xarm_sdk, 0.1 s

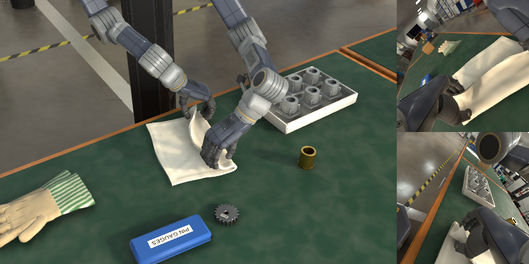R 303 271 31, 0 0 -100, -52 86 0, 32, tips 15 23 124, 21 70 125, 4 70 125, -13 71 122, -28 73 109. L 478 373 31, 0 0 -100, -52 86 0, 33, tips 15 -23 124, 21 -70 125, 4 -71 125, -12 -71 121, -28 -73 109. Camera 1316 491 797, -76 -16 -63, -21 98 0
right.set_servo_cartesian([302.9, 270.8, 30.7, 179.8, -0.2, -149.0])
right.set_gripper_position(286)
right.move_thumb(15.0, 22.7, 124.2)
right.move_index(20.9, 69.9, 125.1)
right.move_middle(3.7, 70.2, 125.4)
right.move_ring(-12.7, 70.7, 121.8)
right.move_little(-27.7, 72.8, 109.1)
left.set_servo_cartesian([478.5, 372.5, 31.1, -179.9, 0.2, -148.9])
left.set_gripper_position(290)
left.move_thumb(15.0, -22.7, 124.4)
left.move_index(21.1, -70.2, 125.1)
left.move_middle(4.1, -70.7, 125.4)
left.move_ring(-12.4, -71.0, 121.5)
left.move_little(-27.8, -72.9, 109.0)

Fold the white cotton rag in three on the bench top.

right.set_servo_cartesian([302.8, 271.0, 30.6, 179.8, -0.2, -149.0])
right.set_gripper_position(290)
right.move_thumb(14.9, 22.1, 124.4)
right.move_index(20.8, 70.5, 125.8)
right.move_middle(3.7, 70.1, 125.5)
right.move_ring(-12.5, 70.5, 121.1)
right.move_little(-27.0, 72.6, 109.0)
left.set_servo_cartesian([477.6, 372.9, 31.1, -179.9, 0.2, -149.0])
left.set_gripper_position(291)
left.move_thumb(15.0, -22.9, 124.4)
left.move_middle(4.1, -71.5, 125.4)
left.move_ring(-12.3, -70.6, 121.1)
left.move_little(-27.6, -72.5, 108.9)
